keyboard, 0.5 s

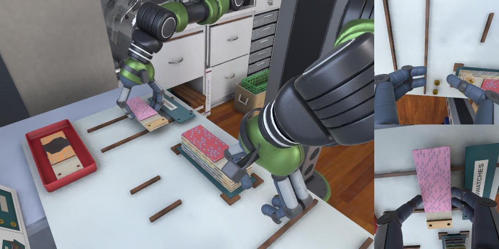R -135 397 603, 0 100 0, 80 0 59, 53, tips 0 -35 145, 12 35 146, -12 35 146. L 101 342 259, 0 100 0, -59 0 81, 34, tips 0 26 129, 12 -25 131, -12 -25 131. Base. Camera 446, -2 60 80, 100 3 0

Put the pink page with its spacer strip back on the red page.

R> d2 r34 s3 x15
